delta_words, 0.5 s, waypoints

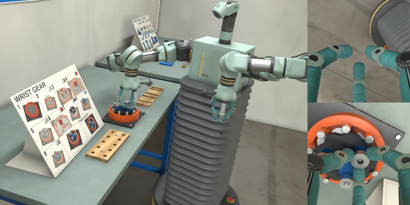R -55 599 1344, 0 100 0, -39 0 -92, 20, tips 0 -16 146, 17 10 146, -15 9 146. L 332 536 1160, 0 100 0, -75 0 66, 21, tips 0 18 146, 16 -9 147, -16 -9 147. Base. Camera 676, 4 39 92, 99 -11 0

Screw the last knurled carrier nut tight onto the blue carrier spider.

R right 0 ccw 18 open 3t500497500i502501500m498501500 L right 0 tipaway 0 close 1t500500500i500500500m499500500 B500500500
